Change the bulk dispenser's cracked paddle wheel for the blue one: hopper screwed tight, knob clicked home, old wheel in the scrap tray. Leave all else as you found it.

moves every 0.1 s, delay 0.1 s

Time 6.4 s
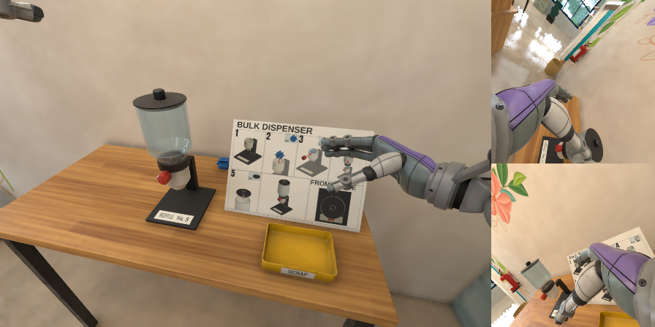C533 R536553327408532522518486597096t515488623i521606624m504606625r487607622e600593243 L431504316521528594595472487096t515512623i521394624m504394625r487393622e386522251 E491533

hold
R500496500e505493498 L500496499
R500487499501500500500e512479495 L500487498501500500500e501489498
R500478499e516466494 L501478497e502482498
R500474499501500500500e515462495 L501474498501500500500e503480498
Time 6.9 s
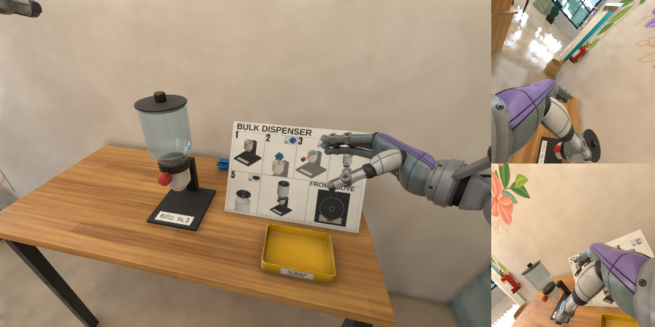C533 R536551329408532522518485597096t515488623i521606624m504606625r487607622e604589243 L431502317521527594595473487096t515512623i521394624m504394625r487393622e386522252 E491533

R500473500e513462496 L500472499e504479498
R500477500e510464495 L500477500e504481497
R501483500499500500500e508467492 L500484501499500500500e502483494
R500494501e506473491 L499494503e501489493
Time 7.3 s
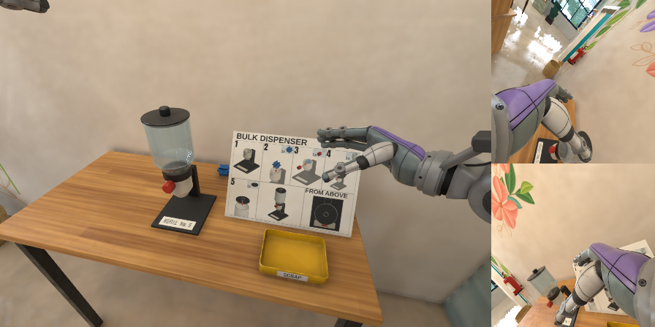C533 R535552334408532522518485597096t515488623i521606624m504606625r487607622e608584246 L430503322521526594595473487096t515512623i521394624m504394625r487393622e386525256 E491533

R500502502499500500500e506483494 L499501504499500500500e500498497
Re503494498
L500502501
L500497499
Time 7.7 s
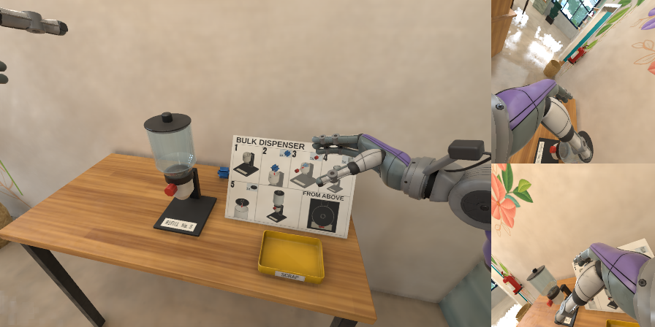C533 R535556336408532522518486597096t515488623i521606624m504606625r487607622e609583246 L430507324521527594595472487096t515512623i521394624m504394625r487393622e386527256 E491533

hold
hold
B502503499
B505506497
B509510495
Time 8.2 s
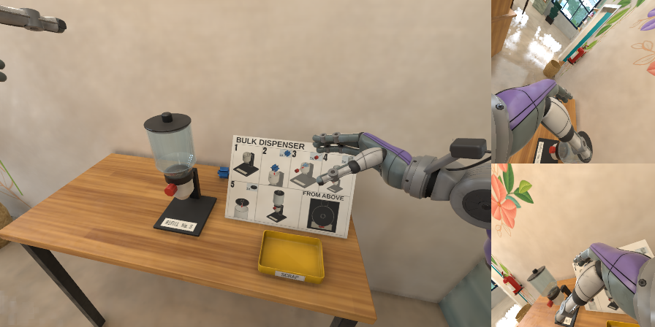C533 R535555336408532522518486597096t515488623i521606624m504606625r487607622e608583247 L430506324521527594595473487096t515512623i521394624m504394625r487393622e385527257 E491533

B512513494
B514517493
B516520491
B519523489
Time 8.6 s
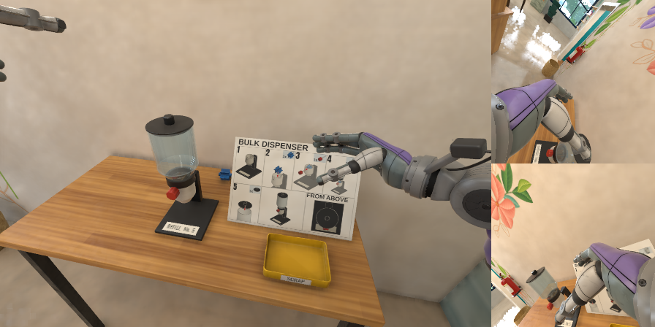C533 R535555336408532522518486597096t515488623i521606624m504606625r487607622e609583246 L430506324521527594595473487096t515512623i521394624m504394625r487393622e386527256 E491533

B522525488
B524528487
B526531486
B528533485
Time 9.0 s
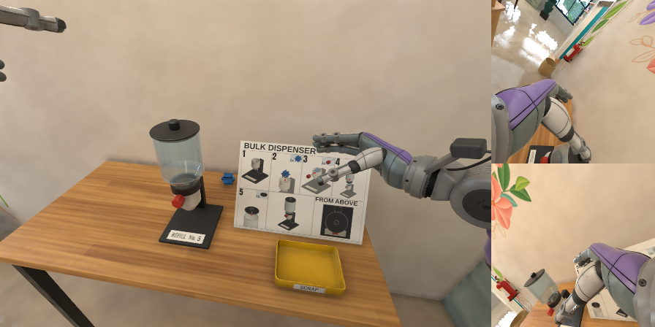C533 R535555336408532522518486597096t515488623i521606624m504606625r487607622e607583247 L430506324521527594595473487096t515512623i521394624m504394625r487393622e384527258 E491533

B530535484
B530535483
B531536483
B532537483
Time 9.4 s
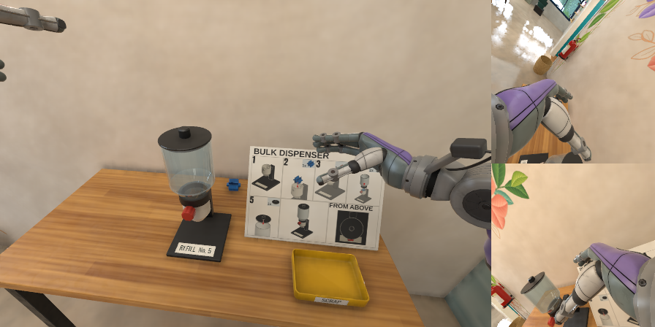C533 R535555336408532522518486597096t515488623i521606624m504606625r487607622e609583246 L430506324521527594595472487096t515512623i521394624m504394625r487393622e386527256 E491533

B533538482
B532538482
B532538482
B532537483
